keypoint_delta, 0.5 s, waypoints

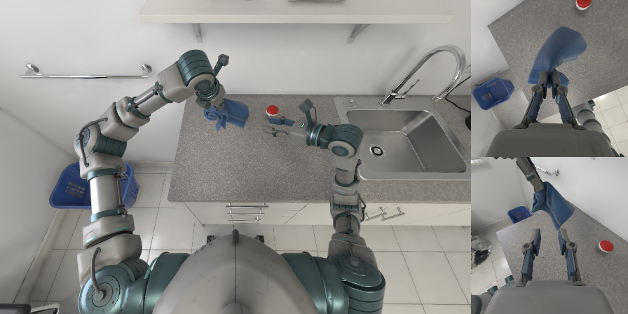R 110 475 390, -76 36 54, 56 -3 82, 33. L -59 465 467, 13 89 43, 87 11 -48, 7. Base. Head 0 60. Camera 1676, 0 87 50, 100 0 0

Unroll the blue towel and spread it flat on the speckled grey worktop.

R461491498498480514503481511 L492444497486486533489489517 B500500500 E500500
